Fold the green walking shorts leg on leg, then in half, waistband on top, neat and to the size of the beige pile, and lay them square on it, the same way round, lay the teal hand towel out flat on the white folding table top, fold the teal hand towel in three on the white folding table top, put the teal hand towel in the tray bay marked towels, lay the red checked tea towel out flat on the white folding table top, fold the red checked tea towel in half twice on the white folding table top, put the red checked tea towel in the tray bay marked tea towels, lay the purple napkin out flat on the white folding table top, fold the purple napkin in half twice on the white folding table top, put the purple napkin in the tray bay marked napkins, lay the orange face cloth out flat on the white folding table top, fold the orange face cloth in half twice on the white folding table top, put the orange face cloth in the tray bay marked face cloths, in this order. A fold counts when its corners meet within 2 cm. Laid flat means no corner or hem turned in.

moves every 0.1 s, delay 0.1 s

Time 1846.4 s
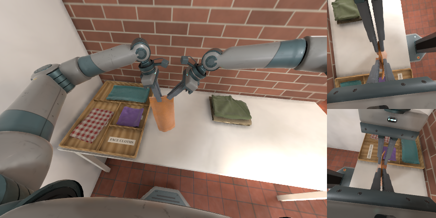C551 R504611360442581508514500599006e615534314 L493617362526597496486500401016e396569338 E508550

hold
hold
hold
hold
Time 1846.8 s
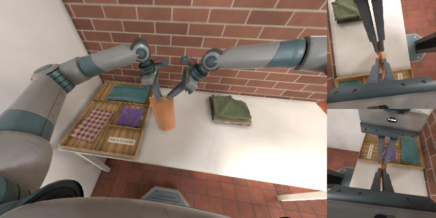C551 R504611360442581508514500599006e615534314 L493617362526597496486500401016e396569338 E508550

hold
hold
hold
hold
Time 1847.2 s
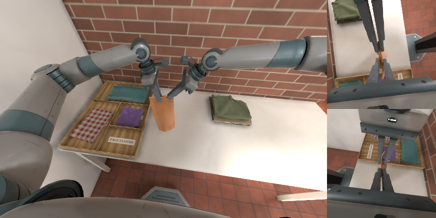C551 R504611360442581508514500599006e615534314 L493617362526597496486500401016e396569338 E508550

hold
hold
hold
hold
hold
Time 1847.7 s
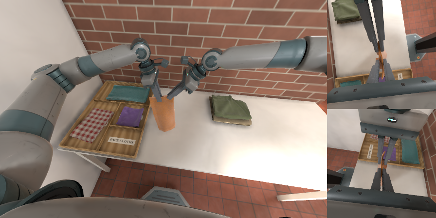C551 R504611360442581508514500599006e615534314 L493617362526597496486500401016e396569338 E508550

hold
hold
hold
L497499499
L495499499
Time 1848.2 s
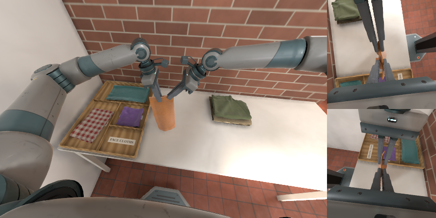C551 R504611360442581508514500599006e615534314 L493617362526597496486500401016e396569338 E508550

L492499500
L490498500
L488498500
L488499500500500500497
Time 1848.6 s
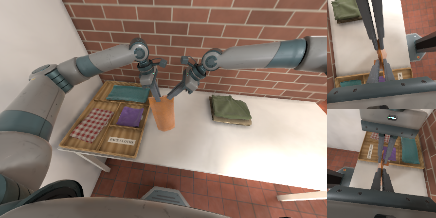C551 R504611360442581508514500599006e615534314 L491617362526597496486500401016e395569338 E508550

L487499500500500500496
L487499500
L489499499500500500503
L492499498
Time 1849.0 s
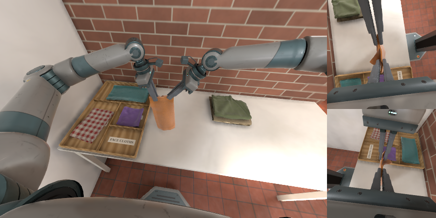C551 R504611360442581508514500599006e615534314 L486617363526597496486500401012e391568336 E508550

hold
hold
hold
L500499499
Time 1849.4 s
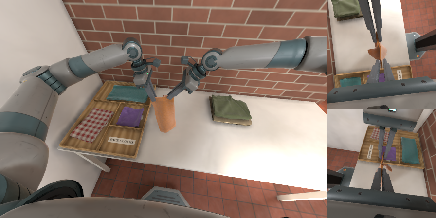C551 R504611360442581508514500599006e615534314 L485617363526597496486500401015e390569335 E508550

hold
hold
hold
hold
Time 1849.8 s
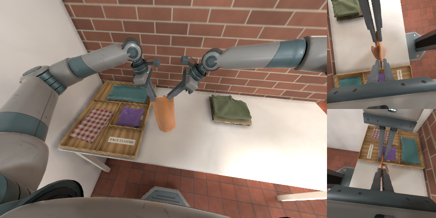C551 R504611360442581508514500599006e615534314 L485617363526597496486500401015e390568335 E508550

hold
hold
L501499498
hold
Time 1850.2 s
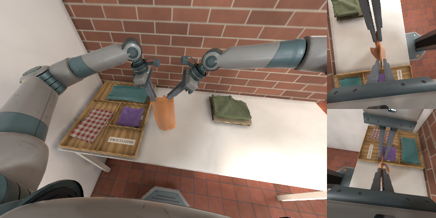C551 R504611360442581508514500599006e615534314 L485617363526597496486500401015e390568335 E508550

hold
hold
L501499498501500500493
L501499498501500500485
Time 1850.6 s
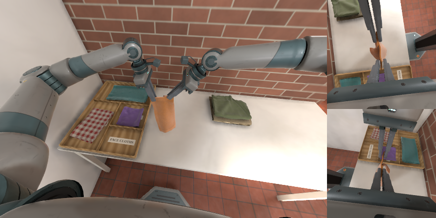C551 R504611360442581508514500599006e615534314 L485617363526597496486500401015e390568335 E508550

hold
L500499499500500500500
hold
hold
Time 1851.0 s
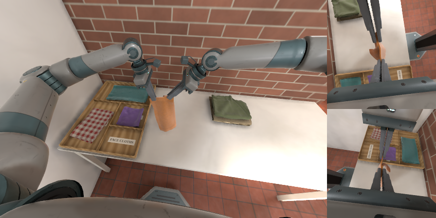C551 R504611360442581508514500599006e615534314 L485617362526597497486500401003e390568335 E508550

hold
hold
hold
hold
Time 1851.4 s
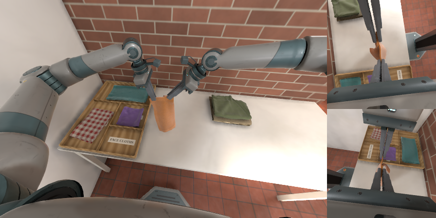C551 R504611360442581508514500599006e615534314 L485617363526597496486500401003e390569335 E508550

hold
hold
hold
hold
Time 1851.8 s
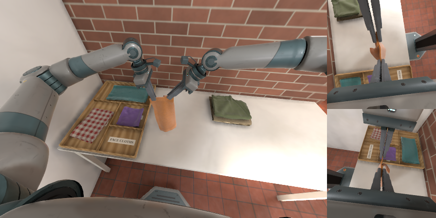C551 R504611360442581508514500599006e615534314 L485617363526597496486500401003e390569335 E508550

hold
hold
hold
hold
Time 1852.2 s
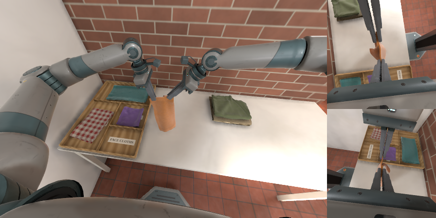C551 R504611360442581508514500599006e615534314 L485617363526597496486500401003e390569335 E508550

hold
hold
R502494498500500500509 L500495499
R504490498500500500531 L500490499
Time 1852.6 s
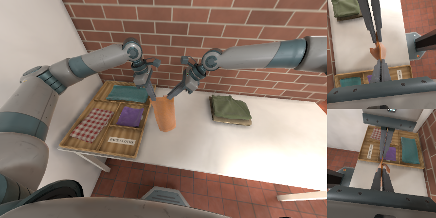C551 R504611360442581508514500599006e615534314 L485617363526597496486500401003e390569335 E508550

R508487497 L500483499
R513487496501500501503e512498492 L500479499
R522490495501500504500e523506485 L500475499500500499500
R530494494501501508505e534516478 L501473499500500498500
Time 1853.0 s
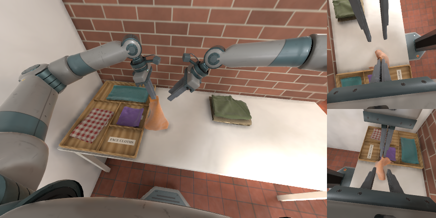C551 R507608360441581508514500599040e619533311 L485613363526597496486500401003e390566336 E508550

R538499493501502510500 L503472499
R543503493502502511504 L504471499500500497500
R547504492502502511500 L505472498
R548504492502502511504 L505474498499500497500
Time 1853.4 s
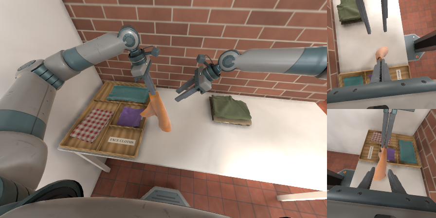C551 R518608358434574511516500599049e632541301 L485604363528596496486500401003e390562336 E508550

R545505492502502511500e539535459 L504475498
R542507494502501511503e533534462 L503477499500500497500e503490502
R538510496502501511500 L502479499500500497500
R537513497502501511504 L502479499500500497500
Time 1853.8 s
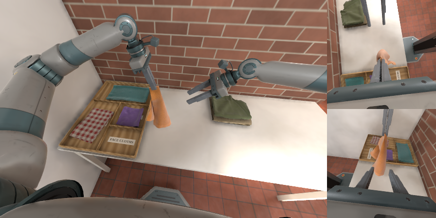C551 R532609357426565513518500598056e644551288 L487597363531595496486500401003e390558337 E508550

R535518496502501511500 L502481499500500497500
R534520496502502511504 L503481499500500497500
R534524495502502511500 L503481499
R533528494502502511504 L503482498500500498500
